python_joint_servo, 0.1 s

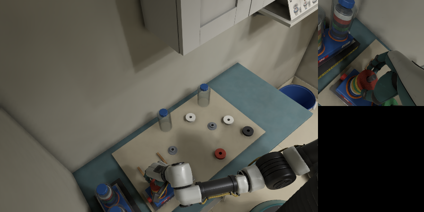R joints 53 -9 42 -32 -68 57, 697 -200 998, 7 7 -99, 71 -71 0, 43, tips 15 17 125, 24 76 125, 6 74 125, -10 43 56, -22 42 51. Torso joints 446. Base. Camera 602 147 1965, 4 -60 -80, -99 9 -12
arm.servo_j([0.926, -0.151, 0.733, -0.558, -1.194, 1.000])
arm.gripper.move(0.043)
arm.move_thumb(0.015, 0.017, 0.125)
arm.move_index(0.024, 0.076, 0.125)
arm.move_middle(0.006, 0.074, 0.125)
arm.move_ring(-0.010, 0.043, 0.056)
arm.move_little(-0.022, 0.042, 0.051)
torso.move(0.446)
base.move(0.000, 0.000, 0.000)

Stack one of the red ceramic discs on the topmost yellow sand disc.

arm.gripper.move(0.028)
arm.move_thumb(0.016, 0.025, 0.123)
arm.move_index(0.023, 0.072, 0.125)
arm.move_middle(0.006, 0.071, 0.125)
arm.move_little(-0.021, 0.042, 0.051)
